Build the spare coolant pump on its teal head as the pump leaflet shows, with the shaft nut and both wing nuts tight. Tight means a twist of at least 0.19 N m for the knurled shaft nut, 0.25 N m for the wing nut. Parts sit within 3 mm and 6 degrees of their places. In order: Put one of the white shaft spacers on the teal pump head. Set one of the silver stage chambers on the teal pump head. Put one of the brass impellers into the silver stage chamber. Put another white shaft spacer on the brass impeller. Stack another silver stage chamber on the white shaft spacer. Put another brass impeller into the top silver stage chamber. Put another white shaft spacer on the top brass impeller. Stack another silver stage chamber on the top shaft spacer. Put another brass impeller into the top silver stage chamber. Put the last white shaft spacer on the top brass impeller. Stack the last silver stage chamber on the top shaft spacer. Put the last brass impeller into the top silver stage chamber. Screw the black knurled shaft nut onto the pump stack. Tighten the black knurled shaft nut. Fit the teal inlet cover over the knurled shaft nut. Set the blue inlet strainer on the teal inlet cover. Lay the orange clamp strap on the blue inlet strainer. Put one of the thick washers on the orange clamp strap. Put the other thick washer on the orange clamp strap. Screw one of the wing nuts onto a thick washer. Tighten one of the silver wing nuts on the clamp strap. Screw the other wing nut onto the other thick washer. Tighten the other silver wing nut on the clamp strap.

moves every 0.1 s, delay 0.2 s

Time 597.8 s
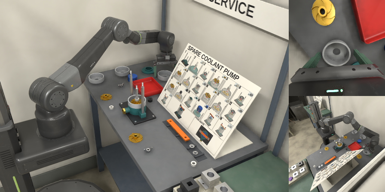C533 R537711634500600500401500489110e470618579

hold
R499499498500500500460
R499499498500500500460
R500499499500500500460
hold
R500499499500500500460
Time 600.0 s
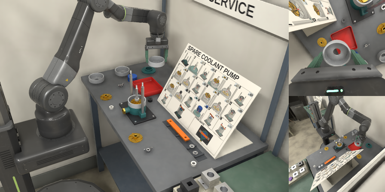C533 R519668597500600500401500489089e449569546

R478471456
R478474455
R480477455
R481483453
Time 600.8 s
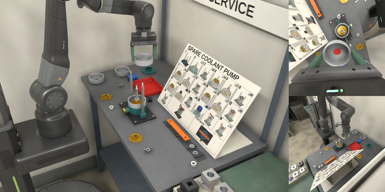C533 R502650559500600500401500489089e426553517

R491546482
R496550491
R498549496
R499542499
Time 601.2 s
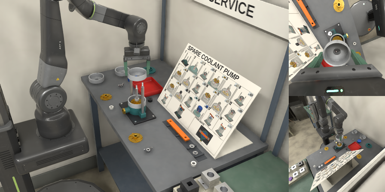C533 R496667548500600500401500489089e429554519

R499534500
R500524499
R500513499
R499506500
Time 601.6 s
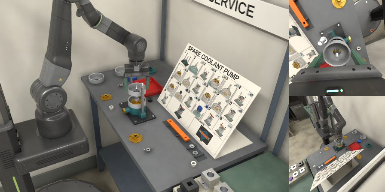C533 R496685547500600500401500489089e438558525

R499502500
hold
hold
hold
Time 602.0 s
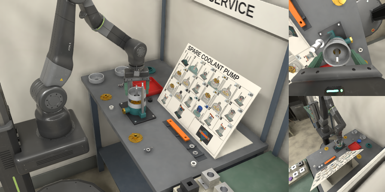C533 R496688547500600500401500489089e440559526

hold
hold
R499500500
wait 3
R499503500
R499507500
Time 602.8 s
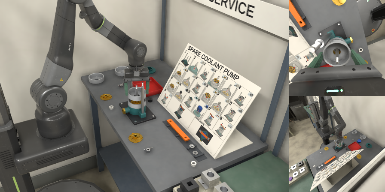C533 R496688547500600500401500489089e440559526

R499509499
R499510499
R499508499
R499506500
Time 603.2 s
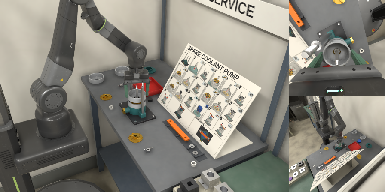C533 R496692547500600500401500489089e442560528

R499503500
hold
hold
R499501499500500500515
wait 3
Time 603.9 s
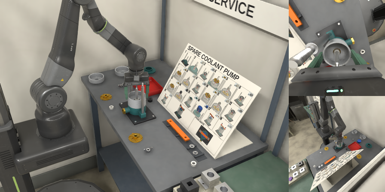C533 R496694548500600500401500489089e444561529

hold
hold
R500495500
R500487500
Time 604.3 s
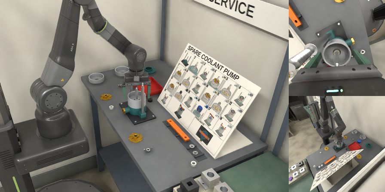C533 R496694547500600500401500489104e444561529

R500475500
R499461500
R490456499
R474462496
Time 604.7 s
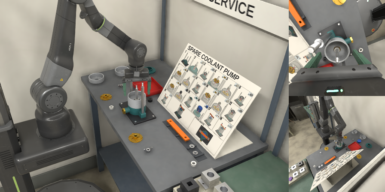C533 R496684548500600500401500489104e437557524

R460474495
R450487498
R449499509
R454508523
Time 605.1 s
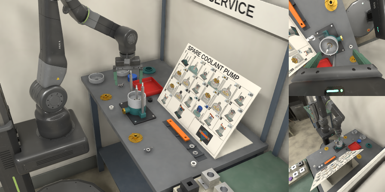C533 R480672547500600500401500489104e419552514

R465516533
R475523539
R482528542
R485531542
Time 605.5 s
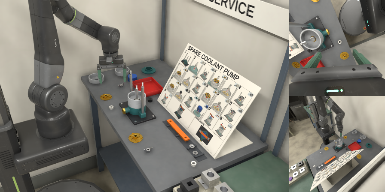C533 R465678559501600499401500489104e417552518

R484534539
R480538534
R480538526
R485532516
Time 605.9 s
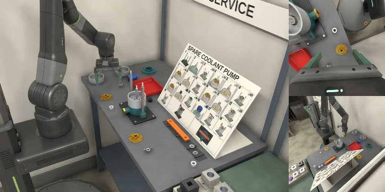C533 R457692576500600499401500489104e422558537

R492524508
R497515503
R499508500
R500504499
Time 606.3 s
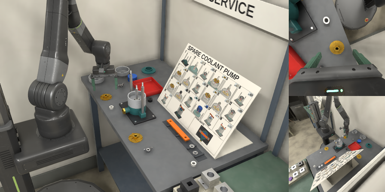C533 R453703581500600499401500489104e424563549

hold
hold
hold
R499506499500500500460
R499513499500500500460
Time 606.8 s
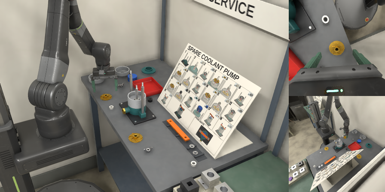C533 R453704581500600500401500489104e424563550

R500516499500500500460
R501515498
R501511498501500500460
R500507499501500500463
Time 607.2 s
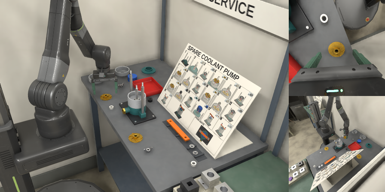C533 R453710581500600500401500489088e426567556

hold
hold
hold
R500500499
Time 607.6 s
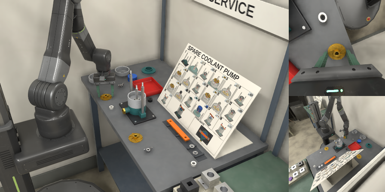C533 R453713581500600500401500489041e427568557

hold
hold
hold
R500499499500500500460
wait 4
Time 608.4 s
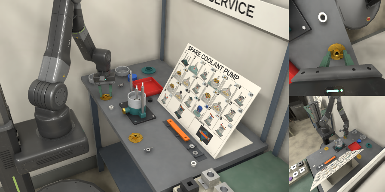C533 R453713581500600500401500489026e427568557

hold
R500496499
R500489498
R503477495
R510464490
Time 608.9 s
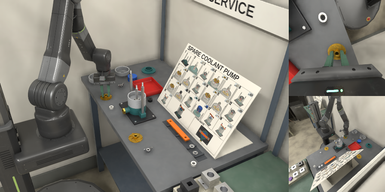C533 R453712581500600500401500489021e426567556

R517457484
R521456478
R523459473
R525462470
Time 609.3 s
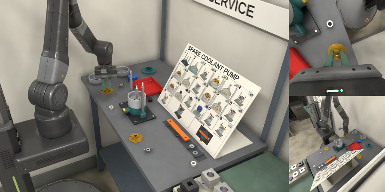C533 R458696576500600501401500489021e424558538

R526465467
R528467466
R530470466
R532473466
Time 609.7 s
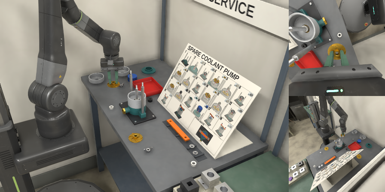C533 R469680562500600501401500489021e420553520

R537477470
R544483477
R542493488
R532504498
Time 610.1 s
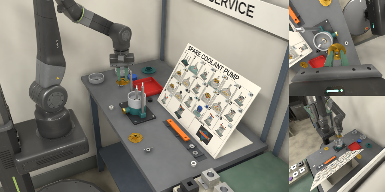C533 R484669549500600501401500489021e422552515

R519510503
R508510503
R501506501
R499503499
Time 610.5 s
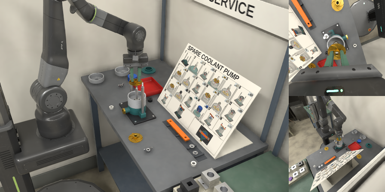C533 R496671548500600500401500489021e430554519

R500501499
hold
hold
hold
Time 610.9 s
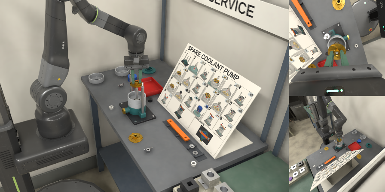C533 R496672548500600500401500489021e430554519

R498503500
R498506500
R499509499
R499510499
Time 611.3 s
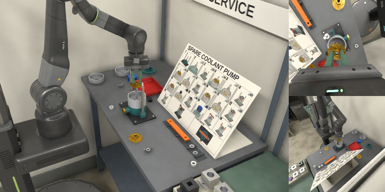C533 R496673548500600500401500489021e431555520

R499510500
R499511500
R499512499
R499513499
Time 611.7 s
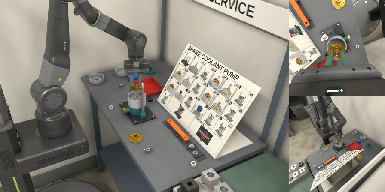C533 R495678548500600500401500489021e434556522

R499519500
R499525500
R499523499
R500517499
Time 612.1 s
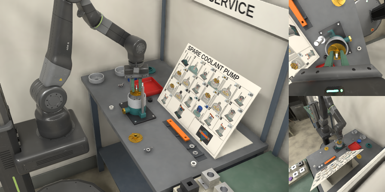C533 R495687548500600500401500489021e439558526

R500511499
R499506500
hold
hold
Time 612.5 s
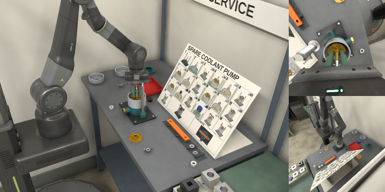C533 R496693548500600500401500489021e443560529

hold
R499500499500500500519
hold
hold
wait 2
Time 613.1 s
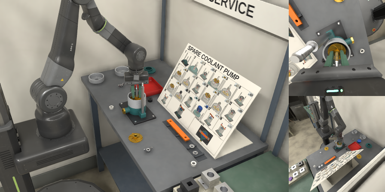C533 R495693548500600500401500489038e443560529

hold
R500496500
R500490500
R500478499
R499464499
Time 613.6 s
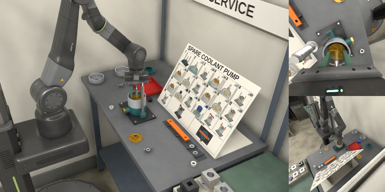C533 R496692548500600500401500489040e442560528

R498454500
R497449501
R489454500
R475465499
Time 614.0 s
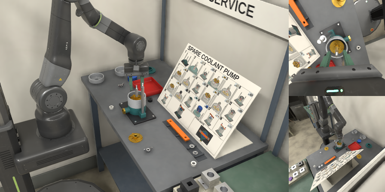C533 R495676548500600500401500489040e430554520

R465487498
R462514495
R463533494
R466540495
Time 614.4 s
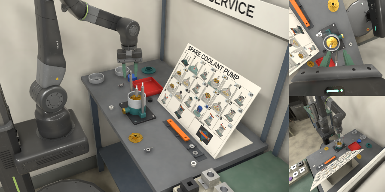C533 R484665548500600500401500489040e418551512

R470542498
R474544502
R478544508
R481543514
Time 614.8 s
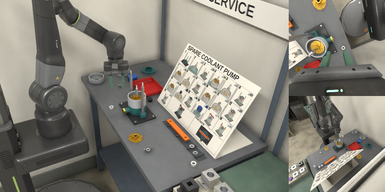C533 R470683546500600500401500489040e421553518

R486536517
R492526516
R496516511
R498510506
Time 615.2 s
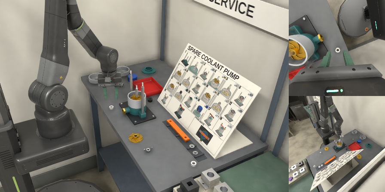C533 R463700553500600500401500489040e430558535

R499506502
R500503500
hold
hold
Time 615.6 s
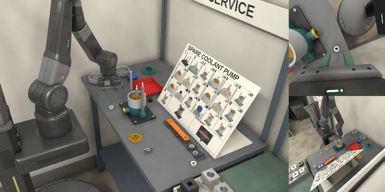C533 R462704555500600500401500489040e432560539

hold
R500505499
R500510499
R501515499
R502517500
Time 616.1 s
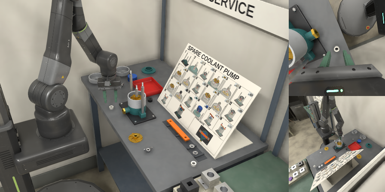C533 R462706555500600500401500489040e433561541

R501515500
R499510499
R499506498
R500504499
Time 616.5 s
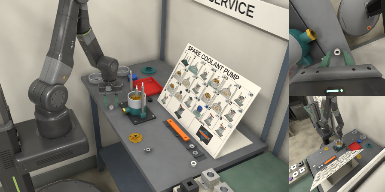C533 R463713555500600500401500489040e438566547

R500502500
hold
hold
hold
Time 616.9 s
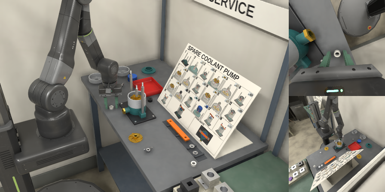C533 R463714555500600500401500489040e439567549

R500500499500499500460
hold
hold
hold
hold
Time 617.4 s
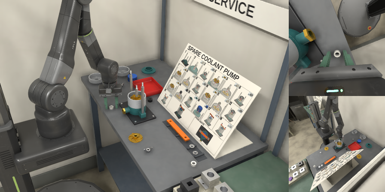C533 R463714555500600500401500488039e439567549

hold
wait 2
R499496499
R499489499
R500478496
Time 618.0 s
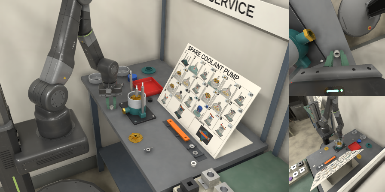C533 R463714555500600500401500488021e438566548

R502465490
R505456484
R508453480
R515453483
